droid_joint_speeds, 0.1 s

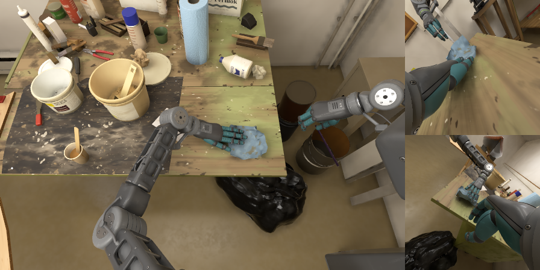R joints 118 56 -136 114 130 -28 -55, 482 -167 887, 11 7 -99, 20 98 9, 34, tips 15 22 124, 24 71 125, 6 71 126, -10 40 66. L joints 40 38 -49 82 96 -72 -81, 527 146 761, 8 -17 -98, 20 97 -15, 37, tips 55 -104 75, 26 -150 88, 4 -161 91, -18 -149 92. Torso joints 358. Base. Camera 145 215 1587, 46 -3 -89, -13 -99 -4

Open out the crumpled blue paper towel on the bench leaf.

[0.00, 0.00, 0.00, 0.00, 0.00, 0.00, 0.00, 0.65, 0.000, 0.000, 0.000, 0.000, 0.000, 0.000, 0.000, 0.000, 0.000, 0.000, 0.000, 0.000, 0.01, -0.01, 0.00, -0.03, 0.01, -0.01, -0.02, 0.78, 0.000, 0.000, 0.000, 0.000, 0.000, 0.000, 0.000, 0.013, 0.014, 0.000, 0.013, 0.015, -0.001, 0.000, 0.000, 0.00]
